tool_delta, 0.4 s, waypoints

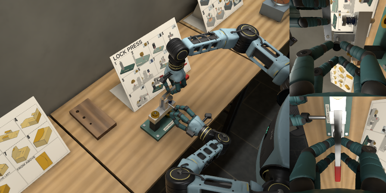R 123 959 826, 0 100 0, -74 0 67, 6, tips 19 -11 131, 19 12 131, -19 11 131, -19 -11 131. L 128 994 723, -75 -2 67, -2 100 1, 10, tips 19 11 130, 19 -15 130, -19 -3 130, -19 7 131. Base. Camera 1156, 0 78 63, 100 0 0

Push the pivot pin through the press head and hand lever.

R500500511500500500494t500512495i500479490m500480490r500519491 L500500505500500500490t500488495i500520490m500519489r500481490 B500500500
